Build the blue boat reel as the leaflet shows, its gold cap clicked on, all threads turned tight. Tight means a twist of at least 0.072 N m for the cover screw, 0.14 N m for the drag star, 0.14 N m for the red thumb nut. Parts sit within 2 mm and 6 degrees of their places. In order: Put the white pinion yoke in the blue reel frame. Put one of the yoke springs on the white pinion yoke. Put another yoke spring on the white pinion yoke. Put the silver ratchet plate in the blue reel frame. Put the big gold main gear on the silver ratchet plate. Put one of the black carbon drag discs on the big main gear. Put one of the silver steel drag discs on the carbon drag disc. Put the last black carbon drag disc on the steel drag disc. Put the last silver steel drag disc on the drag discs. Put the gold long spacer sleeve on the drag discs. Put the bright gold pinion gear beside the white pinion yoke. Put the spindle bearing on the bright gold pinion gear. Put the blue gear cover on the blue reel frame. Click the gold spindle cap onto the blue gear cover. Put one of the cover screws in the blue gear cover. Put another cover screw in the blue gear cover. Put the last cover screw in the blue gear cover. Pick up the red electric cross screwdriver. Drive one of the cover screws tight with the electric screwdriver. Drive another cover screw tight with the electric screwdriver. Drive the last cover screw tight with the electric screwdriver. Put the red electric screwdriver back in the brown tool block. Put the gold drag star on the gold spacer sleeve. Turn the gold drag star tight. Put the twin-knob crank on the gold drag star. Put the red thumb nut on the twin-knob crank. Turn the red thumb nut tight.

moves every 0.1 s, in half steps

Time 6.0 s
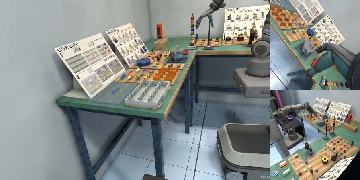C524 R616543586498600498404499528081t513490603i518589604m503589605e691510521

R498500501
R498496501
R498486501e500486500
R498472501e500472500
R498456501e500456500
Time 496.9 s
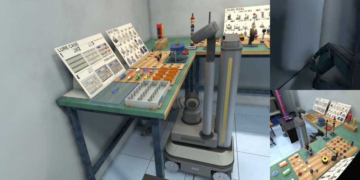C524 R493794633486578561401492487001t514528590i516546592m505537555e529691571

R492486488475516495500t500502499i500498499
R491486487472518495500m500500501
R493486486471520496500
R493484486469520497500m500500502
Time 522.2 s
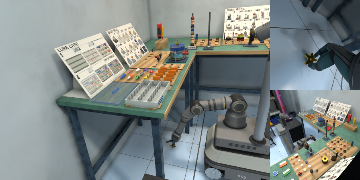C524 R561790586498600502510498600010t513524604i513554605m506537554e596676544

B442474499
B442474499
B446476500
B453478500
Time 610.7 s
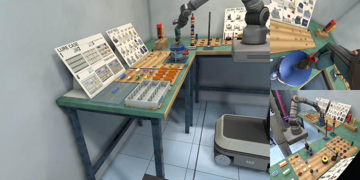C524 R575561602497600499497501600007t513525605i513552605m506538553e647483544

R496496498503644498500
R496498498503644498500
R498498497501620497500
R498498497501578497500t505515496
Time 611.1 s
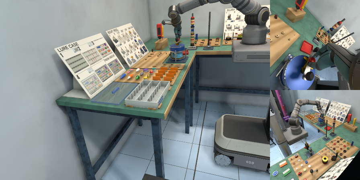C524 R576561602497600502564500577007t511525605i513552605m506538553e633498544

R499498498
R499498498501514497500
hold
hold
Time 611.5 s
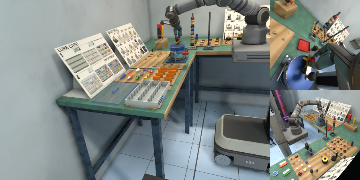C524 R577561601498600503572499569007t513526605i513553606m506538553e629502547

hold
Rt502507498i501493498
Rt499500500i500499500
Rt500499500i500501500
Rt500498500i500501500
Rt501498500i500502500
Rt501497500i500502500
Rt500496500i500504500m500499504
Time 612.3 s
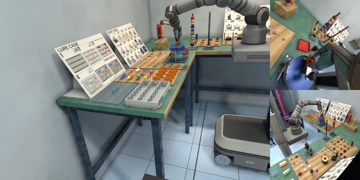C524 R576561601499600503572499569011t513523605i513556606m506538553e629502547

Rm500499506
Ri500501500m500499507
Rm500500505
R501498502m500500502
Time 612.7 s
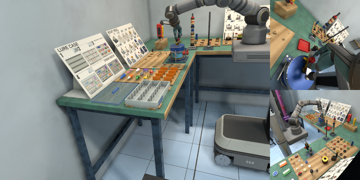C524 R576561601499600503572499569015t513520605i513559606m506536560e629502547

R501496502m500500502
R501494502500478500500
R501494502500436500500m499500502
R501496502500396500500
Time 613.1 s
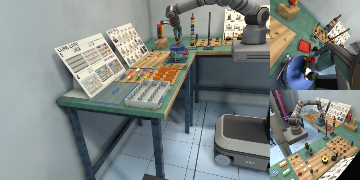C524 R576560601499600503565499576015t513520605i513558606m506536561e631500545

R501496502500372500500
R503498501500362500500
R502500499500358500500
R501502497500356500500
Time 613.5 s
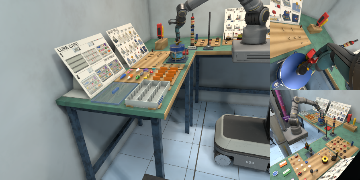C524 R575560602497600501501499600015t513520605i513558606m505536562e644486543

R501502497500354500500
R501502497498364501500
R502498499499380503500
R501494502501398504500
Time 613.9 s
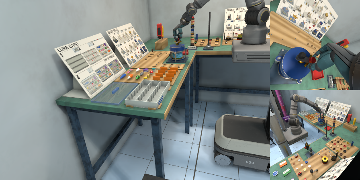C524 R573561601499600498433501575015t513520605i513558606m505536562e656476554

R499492503502408503500
R501494504502412503500
R498494504499412503500
R498494504499412503500
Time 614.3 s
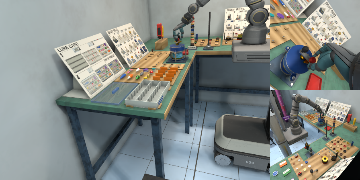C524 R573561600499600499406500535015t513520605i513558606m505536562e662474568

R497492502497398502500
R497492502497380502500
R497492502495366503500
R497492502495358503500
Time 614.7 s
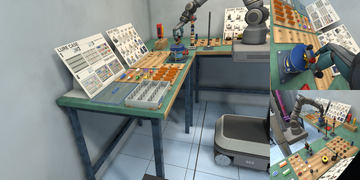C524 R573561599501600499403501477015t513520605i513558606m505536562e662478582

R498494504495356503500
R499496503496356501500
R501500504496358501500
R502502503497358499500
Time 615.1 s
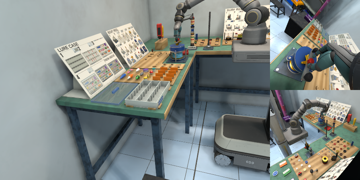C524 R573560597501600499447499416015t513520605i513558606m505536562e654491595

R503504505499358498500
R503506505499362498500
R504506502498396497500
R503506501498438497500t500503500i500495500
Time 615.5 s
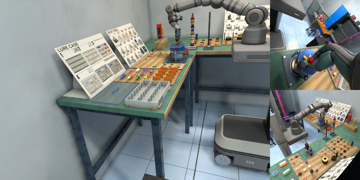C524 R575560598501600499516499401015t513520605i513558606m505536562e639509596

Rt500506500i500493500
Ri500492500
Rt500505500i500492500
Rt501503499i501494498
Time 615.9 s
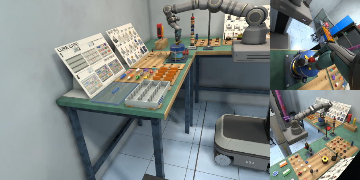C524 R575561598503600499528498404009t512524605i512554607m505536562e635513594

Rt501509497i502489496m500500499
Rt502514496i503485494m501500497
R501500502t502515495i503485494
R501500502500504500500
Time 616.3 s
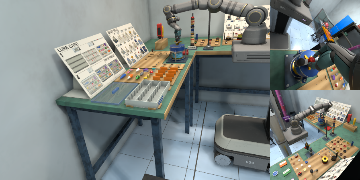C524 R575561597503600499528498404007t512524604i513552606m506536560e635513594

R501500502500538500500m500500497
R502498503500580500500
R504498502500616500500m500500497
R504498502500636500500
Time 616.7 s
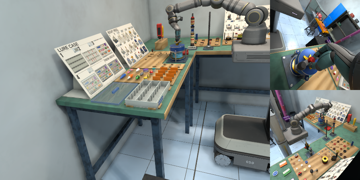C524 R574561597502600499498499400006t512525604i514552605m506537557e642505597

R506498501500644500500t503513496i501486495m500500497
R506498501499646498500
R506498501497646499500
R504498499498646501500t505514496i502487496m500501498
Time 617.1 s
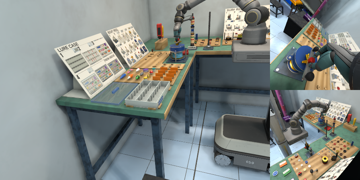C524 R573561598501600498430499429007t510524604i513551605m506537554e657488594

R504498499500646500500
R506498498500644500500
R506498498500630500500
R505498497499612503500
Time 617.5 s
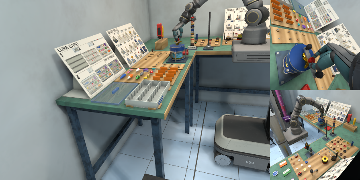C524 R572561600500600498400500496007t510525604i513552606m506538553e663477579

R503498498499598503500
R502498496499590503500t507513497
R501498494499588503500
R499498496501588502500
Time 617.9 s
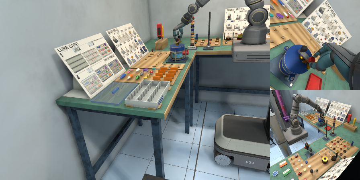C524 R573561601499600497411500545007t511526604i513553606m506538553e660474566

R498498494501592502500
R497498495503608501500e453526406
R497496495503624501500
R496496498504638502500
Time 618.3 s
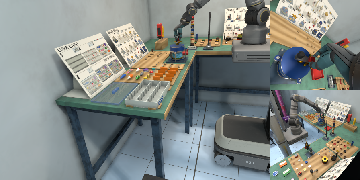C524 R574561602498600498447501585006t512526604i513553606m506538553e654477552

R496496498506644501500
R493498497504646502500
R493498497503644501500
R493498497503644501500
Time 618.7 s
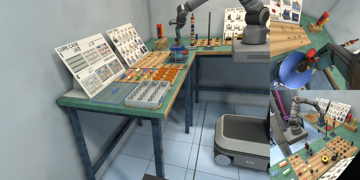C524 R576561602497600501520499598007t512525605i513552606m506538553e641488544

R496498498500632500500
R496500498500594500500
hold
hold
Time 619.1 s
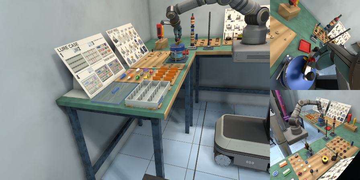C524 R576561601499600503570499572007t513526605i513553606m506538553e630500548

hold
hold
hold
Rt502508498i501490497
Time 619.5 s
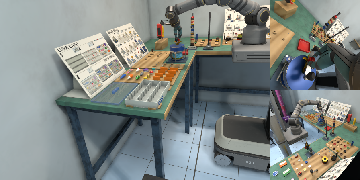C524 R577561601499600503572499570007t514526605i513553606m506538553e630501548

Rt500502499i500498499
Rt500499500i500501500
Rt500498500i500501500
Rt500498500i500501500
Rt500497500i500501500
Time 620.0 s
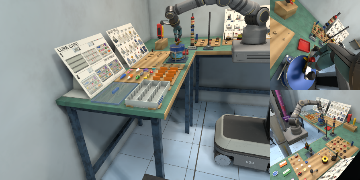C524 R576561601499600503572499570010t514524605i513556606m506538553e630501548

Rt500495500i500505499m500499502
Rt500497500i500504499m500500505
Ri500502499m500500506
Rt499500500m500500505
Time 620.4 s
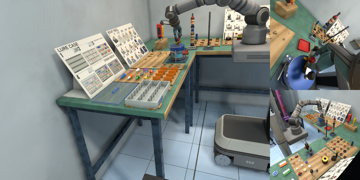C524 R576561601499600503572499570015t514521605i513559605m506537558e630501548

R501498502i500499500m500500505
R501496502
R501494502500488500500
R499494503500450500500
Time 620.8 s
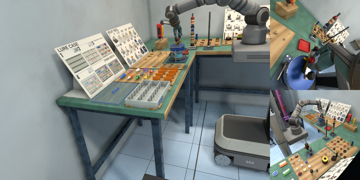C524 R576560601498600503570499572015t513521605i513559605m506537562e630501548

R499494503500408500500
R501496502500378500500
R503498501500364500500
R502500499500358500500
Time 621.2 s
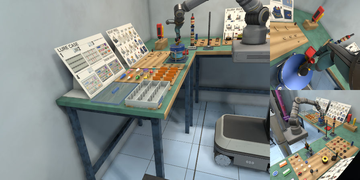C524 R575560602497600501516499599015t513521605i513559605m506537562e640489544

R502500499500356500500
R503500498500356500500
R502502496500360500500
R502500499501376502500
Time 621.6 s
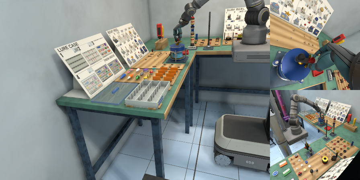C524 R574561601499600498444501583015t513521605i513559605m506537562e653478551

R500496500501392504500
R499494503501404504500
R501494504499410503500
R499494506501414502500
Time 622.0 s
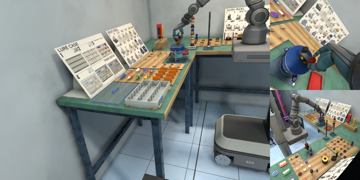C524 R573561600499600498410500543015t513521605i513559605m506537562e661474564

R498492504499414503500
R497494502498404504500
R497494502497386502500
R497494502495370503500
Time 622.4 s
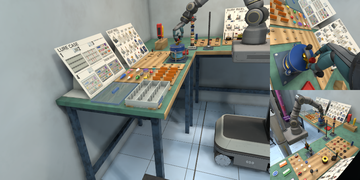C524 R573561599501600499400501492015t513521605i513559605m506537562e663476578

R497492502495360503500
R497494502495356503500
R499496503495356503500
R501498504496356501500
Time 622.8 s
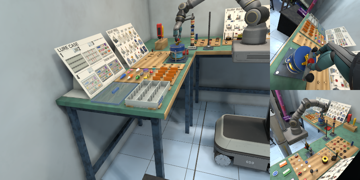C524 R573560598501600499434499425015t513521605i513559605m506537562e658486593

R502500503497358499500
R502502503499358498500
R502504503499358498500
R504506502498384497500
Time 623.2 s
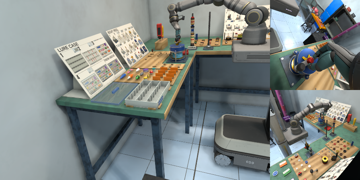C524 R574560597501600499504499400015t513521605i513559605m506537562e644503598

R506508501499426496500t500501500
R506506501499464496500t500505500i500495500
hold
Rt500505500i500495500
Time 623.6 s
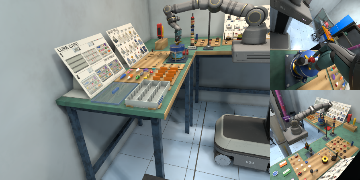C524 R575561598503600499527499404010t513524605i513555606m506537562e636513594

Rt500499500i500495500
Rt500504499i500496499
Rt501509497i501492497m500500499
Rt502515496i502488496m500500497
Rt502515496i502488496
R501498502500526500500i502488496
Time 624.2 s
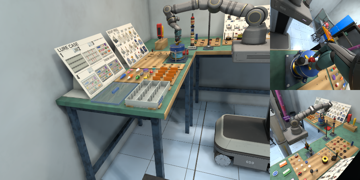C524 R575561598503600499527499404008t512525604i513553605m506537560e636513594

R501498502500568500500m500500497
R503498501500606500500
R503498501500630500500i502488496
R503498501498640501500m500500497
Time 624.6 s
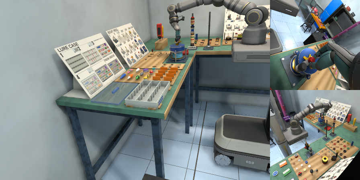C524 R574561598502600499485499401007t512526604i513553605m506537557e646502598

R503498501498646501500
R504498499498646501500
R503498498498646501500m500500498
R503500498500646500500
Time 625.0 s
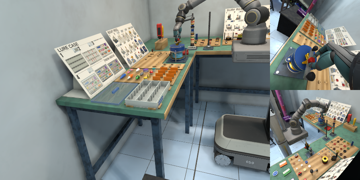C524 R573561599501600497421499439007t510525604i513552605m506537554e660486593

R504500499500646500500
R504500499500636500500t506514496
R503498498498618501500
R502498499499602503500
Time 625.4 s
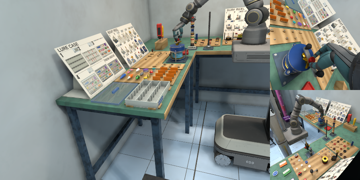C524 R573561600500600498400500508006t510526604i513553605m506537553e663476577

R501498497499592503500
R499498496501590502500
R499498496501588502500
R498498497501590502500
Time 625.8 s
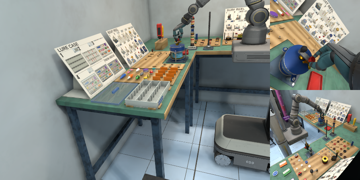C524 R573561601499600497415500553006t511527604i513553605m506537553e660475563

R498498497503604501500
R496496498503622501500
R496496498506636501500t506511496e430550415
R494496499506642501500
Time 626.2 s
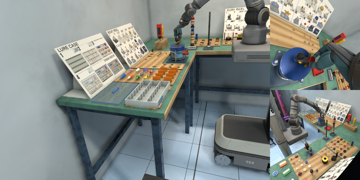C524 R575561602498600498460501592006t511527604i513553605m506537553e652479550

R494496499506644501500
R494496499504644499500
R496496498503644501500
R496498498502638499500t505514496i501490497
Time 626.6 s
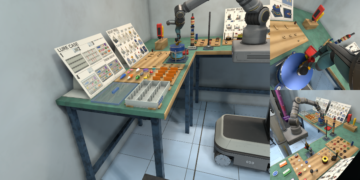C524 R576561602498600502535499594007t512525604i513552605m506537553e638491545

R496498498500602500500
hold
hold
hold
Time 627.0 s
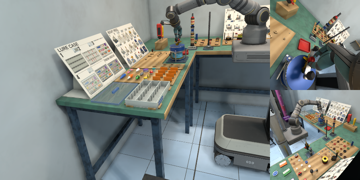C524 R577561601499600503571499570006t512526604i513553605m506537553e630500548

hold
hold
R499500503
hold
hold
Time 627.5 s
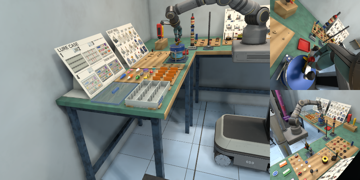C524 R577561601499600503572499570006t512526604i513553605m506537553e630500549

hold
Rt504510497i501490497
Rt502504499i501496499
Rt500499500i500501500
Rt500499500
Rt500498500i500502500
Rt501498500i500502500
Rt501495500i500505500
Rt501494500i500506500m500499504
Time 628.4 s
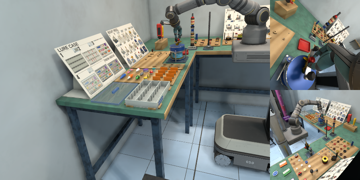C524 R577561601498600503572499570012t512523604i513557605m506537553e630500549

Ri500506500m500500505
Ri500505500m499500506
R501498502t500499500m499500505
R501486502m499500504
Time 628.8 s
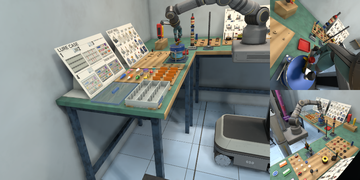C524 R577561601499600503572499570019t513518604i513563605m505537559e630500549

R498470501m500500503
R498456501i500498500
R499450503500498500500i500497500
R503460508500468500500
